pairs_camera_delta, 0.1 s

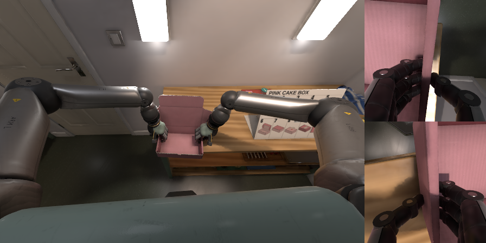R 114 102 714, -22 56 80, -97 -17 -15, 6, tips 0 -9 144, 23 14 145, 0 14 144, -23 14 144. L -128 93 722, 7 59 81, -100 0 8, 4, tips 0 13 144, 23 -9 146, 0 -9 146, -23 -9 146. Base. Head -4 54. Camera 1501, 0 -59 -81

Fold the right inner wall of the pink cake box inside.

R: position x=-4 y=+4 z=+6 rotation rx=-0.6 ry=+5.2 rz=-3.8 grip=-6 thumb thumb_x=+0 thumb_y=+13 thumb_z=-6 index index_x=+0 index_y=-3 index_z=-1 middle middle_x=+0 middle_y=-1 middle_z=+0 ring ring_x=+0 ring_y=-6 ring_z=-2 | L: position x=+1 y=+2 z=+2 rotation rx=-0.2 ry=+0.1 rz=+0.0 grip=-4 thumb thumb_x=+0 thumb_y=-14 thumb_z=-6 index index_x=+0 index_y=+8 index_z=-4 middle middle_x=+0 middle_y=+7 middle_z=-3 ring ring_x=+0 ring_y=+7 ring_z=-3 | base forward=+0 left=+0 turn_left=+0.0
